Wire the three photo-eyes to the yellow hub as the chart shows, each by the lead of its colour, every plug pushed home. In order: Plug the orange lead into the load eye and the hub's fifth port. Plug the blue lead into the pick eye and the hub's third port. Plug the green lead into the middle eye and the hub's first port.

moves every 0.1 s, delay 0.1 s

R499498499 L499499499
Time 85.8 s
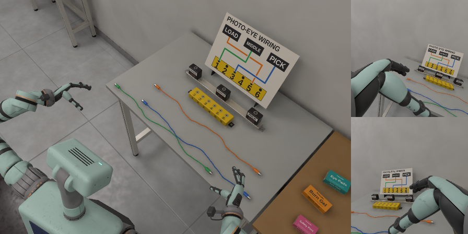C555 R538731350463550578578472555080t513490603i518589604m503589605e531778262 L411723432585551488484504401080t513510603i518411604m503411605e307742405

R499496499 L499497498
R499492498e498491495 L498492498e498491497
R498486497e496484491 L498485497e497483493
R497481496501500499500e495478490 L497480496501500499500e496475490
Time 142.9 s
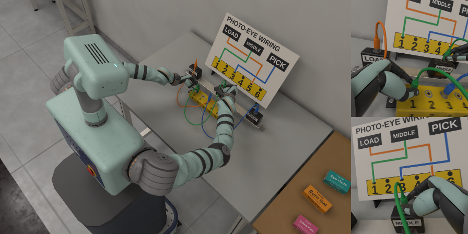C555 R561779490466556576590495544003t514529604i513551606m506538552e536741377 L527791497569556454449492414002t512472604i514451605m506463554e415742489

R505487485i500502500 L486487507501500500500t501511500i499487500m500500503
R503479480499501500500t500496500i499505500 L481479506501499501500t500507500i499493500m500500502e482486511
R500471475497503500500t500491500i500509499m500500502 L477472504502497502500t500503500i500498500e477485512
R496463473495505499500m500499506e515497474 L475464501503495504500m500500503
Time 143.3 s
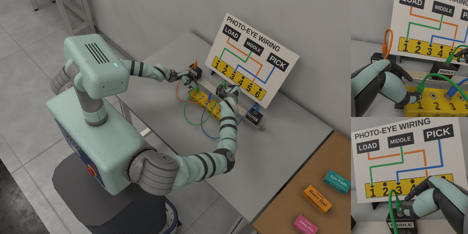C555 R563773485467557575590495543006t514527604i513553606m506538552e540741370 L522785500569557455450492414019t513482604i513439605m505463559e409738492

R493460471494507499500t499494500m500498507e513494477 L475459497504493505500t500499500
R494465467493507500500i500502500m499499506 L475461496504493505500
R496474461493507500500m499500505 L475468496504494505500m500500501
R498484456494506500500 L477476496503495505500
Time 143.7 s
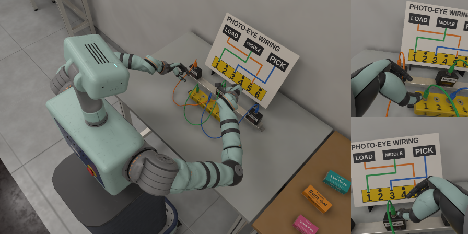C555 R561758472475564573594497534017t513519604i513561605m506536559e546740357 L511770500569564465459494409018t513482604i513439605m505463562e397731496

R500491452495505500500 L478481497503495504500
R500494450495504500500 L478484497503495504500
R499495449495505500500e505493459 L478484496503496504500
R499495449496505500500 L478484496503496504500
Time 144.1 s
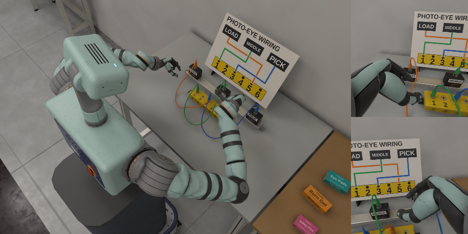C555 R561753451482569570596499526018t513518604i513561605m505536562e548740341 L501761500567570474467497406018t513482604i513439605m505464562e390726497

R500495449495505500500 L478484498503495504500
R500495449495505500500 L479485497502495503500
R500495451495504500500 L480486497502496503500
R500496462496503500500 L484488498502497503500
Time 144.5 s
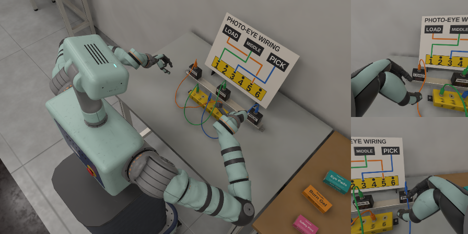C555 R561751429488574566598500519018t513518604i513561605m505536562e548735322 L491755499565574482474499403018t513482604i513439605m505464562e383720498

R500498475497502500500 L488492498502498502500
R500499487 L494496499501499501500
L498498500
hold
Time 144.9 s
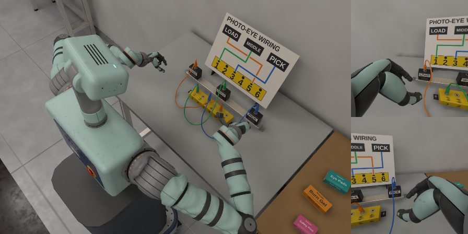C555 R561751417490576564599500515018t513518604i513561605m505536562e547730312 L486752498563576486477501403018t513482604i513439605m505464562e380717498

hold
hold
hold
hold
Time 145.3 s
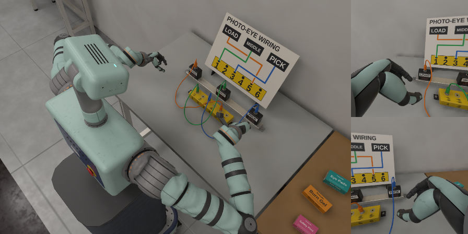C555 R561751417490577564599501515018t513518604i513561605m505536562e547730312 L486752499563576486477501403018t513482604i513439605m505464562e380717498

R499499499
L499499500
hold
hold
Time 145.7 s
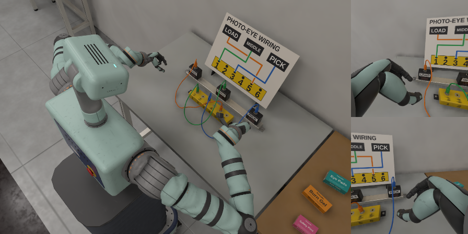C555 R561751417490577564599501515018t513518604i513561605m505536562e547730312 L486752499563576486477501403018t513482604i513439605m505464562e380717498

hold
hold
hold
hold
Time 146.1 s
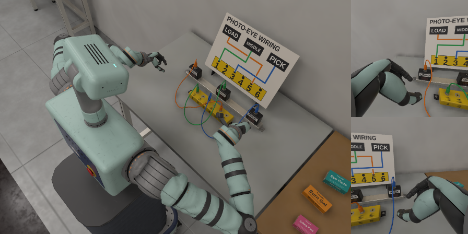C555 R561751417490577564599501515018t513518604i513561605m505536562e547730312 L486752499563576486477501403018t513482604i513439605m505464562e380717498

done
